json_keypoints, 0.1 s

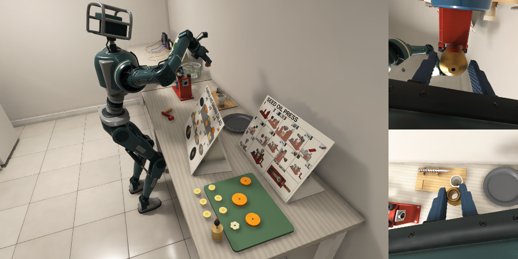R 483 -324 352, 67 5 -74, 8 -100 0, 22. L 496 129 131, -21 -98 0, 97 -20 16, 56. Base. Camera -249 -1486 785, 39 74 -55, 87 -50 -5
{"right": {"points": [402.7, -329.9, 440.6, 481.3, -302.6, 351.6, 484.5, -344.9, 351.5]}, "left": {"points": [521.1, 245.9, 130.8, 532.7, 120.8, 136.7, 459.6, 136.2, 125.0]}, "base": [0.0, 0.0, 0.000]}

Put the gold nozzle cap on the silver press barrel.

{"right": {"points": [402.4, -330.2, 440.7, 481.3, -306.7, 351.7, 484.0, -341.3, 351.7]}, "left": {"points": [520.6, 246.8, 130.7, 531.3, 121.9, 120.3, 460.2, 137.0, 141.4]}, "base": [-0.2, -0.1, 0.000]}
